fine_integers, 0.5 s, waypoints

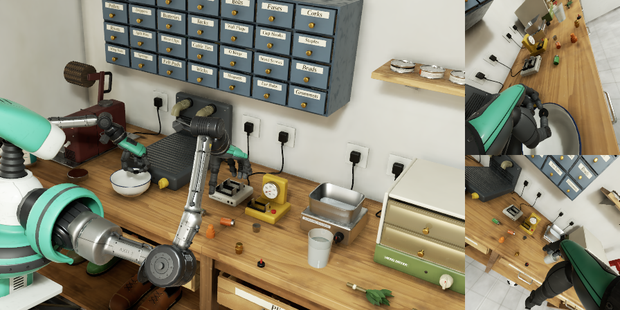R 367 -469 331, 0 0 -100, 100 0 0, 96, tips 15 -12 123, 21 106 124, 4 106 125, -13 107 122, -28 104 102. L 598 59 95, 0 -1 -100, -53 85 -1, 7, tips 17 -30 107, 18 -61 108, 6 -45 65, -10 -42 57, -22 -42 52. Camera -702 -1159 1018, 76 48 -43, 54 -84 3
36736,-46939,33058,-22216,-22201,-5,9600,1493,-1193,12310,2112,10563,12425,394,10616,12531,-1256,10666,12163,-2816,10434,10224,59834,5927,9460,-8716,30170,-91,749,1744,-3049,10701,1811,-6141,10778,645,-4454,6456,-1009,-4236,5707,-2190,-4154,5184

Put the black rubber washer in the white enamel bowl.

36716,-46959,33036,-22222,-22201,7,9600,1493,-1193,12310,2112,10562,12425,394,10616,12531,-1256,10666,12164,-2816,10434,10224,60014,9549,7022,-9320,29952,-25,0,1759,-3262,10479,1899,-5661,10517,645,-4454,6530,-1018,-4258,5703,-2109,-4068,5253
